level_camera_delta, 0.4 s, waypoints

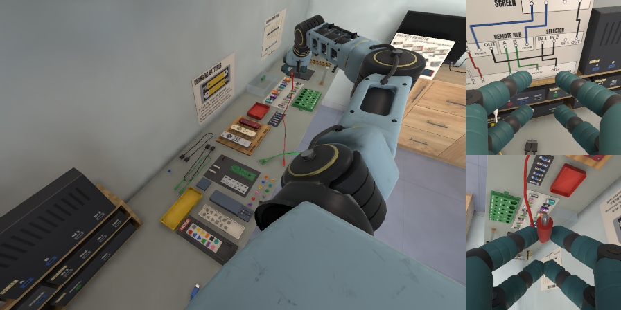R 244 356 779, 9 78 62, -99 0 14, 7, tips 18 -11 131, 19 13 131, -19 6 130, -19 -6 130. L -473 414 -236, -66 31 68, 72 0 70, 20, tips 19 18 131, 19 -18 131, -19 -18 131, -19 19 131. Base. Head -54 49. Camera 1625, 0 75 66, 100 0 0

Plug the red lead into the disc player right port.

R491448495505500499493t500504498i500492497m500494497r500506497 L500500500500500500499t500500500i500500500m500499500r500500500 B500500500
